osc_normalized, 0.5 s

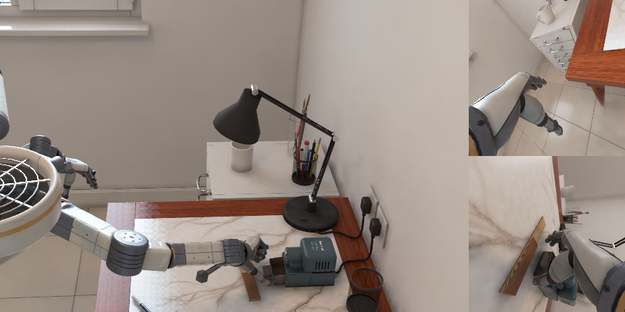R 482 -540 29, 50 -41 -76, 64 77 0, 83, tips 15 -2 124, 24 96 125, 6 96 125, -10 41 66, -22 40 59. L 372 80 40, 0 0 -100, -100 0 0, 96, tips 15 12 123, 21 -106 124, 4 -106 125, -13 -107 122, -28 -104 102. Camera -665 -1366 1252, 66 54 -53, 65 -76 3

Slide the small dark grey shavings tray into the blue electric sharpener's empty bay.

[0.001, 0.002, -0.001, 0.009, 0.009, 0.002, -0.21, 0.000, 0.086, 0.000, 0.000, -0.092, 0.001, 0.000, -0.080, 0.000, 0.000, -0.006, 0.010, 0.000, 0.000, 0.000, 0.000, 0.000, 0.000, 0.000, 0.000, 0.000, -1.00, 0.000, 0.000, 0.000, 0.000, 0.000, 0.000, 0.000, 0.000, 0.000, 0.000, 0.000, 0.000, 0.000, 0.000, 0.000]
